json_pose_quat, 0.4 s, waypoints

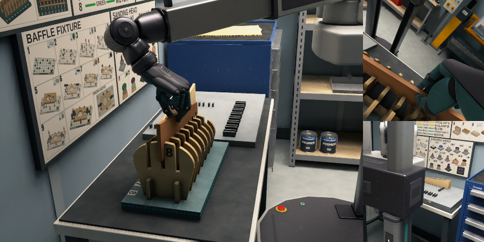R 532 467 191, -1 -6 -100, -100 7 0, 4, tips 15 37 122, 24 57 122, 6 56 123, -8 29 64, -17 31 56. Base. Camera 370 1339 518, 16 -92 -36, -99 -15 -4
{"arm": {"position": [0.532, 0.467, 0.191], "rotation": [0.022, 0.681, -0.732, 0.020], "gripper": 0.004, "thumb": [0.015, 0.037, 0.122], "index": [0.024, 0.057, 0.122], "middle": [0.006, 0.056, 0.123], "ring": [-0.008, 0.029, 0.064], "little": [-0.017, 0.031, 0.056]}, "base": [0.000, 0.000, 0.000]}

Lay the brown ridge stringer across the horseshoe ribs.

{"arm": {"position": [0.532, 0.467, 0.182], "rotation": [0.030, 0.681, -0.731, 0.027], "gripper": 0.000, "thumb": [0.017, 0.057, 0.113], "index": [0.022, 0.050, 0.120], "middle": [0.006, 0.044, 0.117], "ring": [-0.008, 0.029, 0.063], "little": [-0.016, 0.031, 0.057]}}
